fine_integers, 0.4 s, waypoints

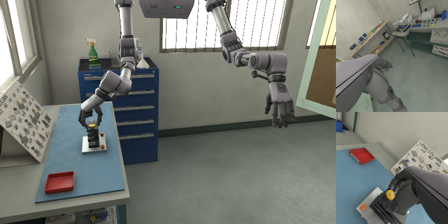R 439 -328 142, -1 1 -100, 45 -90 -1, 36, tips 15 21 124, 23 72 125, 5 71 125, -11 40 64, -27 38 57. L 592 425 269, 0 0 -100, -100 0 0, 96, tips 15 12 123, 26 -105 124, 5 -106 125, -16 -106 122, -40 -102 103. Base. Camera 1528 0 703, -91 2 -41, 0 100 3
43911,-32837,14156,-30478,-7156,131,3550,1484,2120,12437,2272,7195,12536,500,7145,12532,-1136,4031,6416,-2727,3849,5708,59238,42497,26902,22202,-22206,0,9600,1502,1198,12309,2592,-10542,12444,500,-10619,12530,-1612,-10634,12168,-3972,-10202,10319,0,0,0

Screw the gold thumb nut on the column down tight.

43959,-32893,14205,-24682,-19186,-35,3526,1469,2134,12438,2231,7159,12534,500,7133,12538,-1145,4052,6523,-2739,3792,5972,59251,42474,26904,22214,-22213,0,9600,1500,1194,12310,2592,-10540,12445,500,-10616,12531,-1612,-10633,12168,-3972,-10201,10319,19,0,1
